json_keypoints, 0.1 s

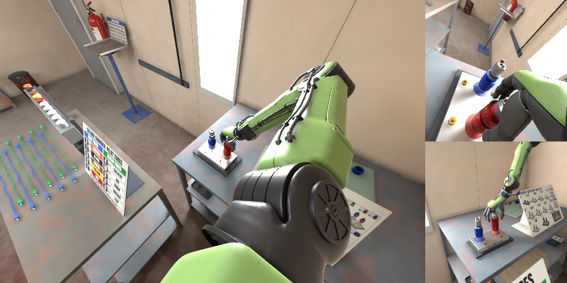R 360 -526 973, -1 -1 -100, 93 -38 -1, 61, tips 14 9 124, 24 85 125, 7 85 125, -10 41 66. Base. Head -52 50. Camera 96 -62 1628, 40 -51 -77, -79 -61 0
{"arm": {"points": [360.9, -524.6, 1092.9, 322.1, -510.4, 973.1, 397.4, -541.1, 972.7], "thumb": [14.5, 8.9, 123.9], "index": [24.0, 85.1, 125.4], "middle": [6.5, 85.3, 125.3], "ring": [-9.8, 40.5, 65.7]}, "base": [0.0, 0.0, 0.000], "head": [-0.909, 0.873]}

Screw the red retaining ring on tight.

{"arm": {"points": [362.1, -524.4, 1091.8, 321.3, -515.7, 972.2, 400.2, -535.7, 971.5], "thumb": [14.6, 9.1, 124.0], "index": [23.8, 85.8, 125.4], "middle": [6.5, 85.5, 125.3], "ring": [-9.9, 41.2, 64.9]}}
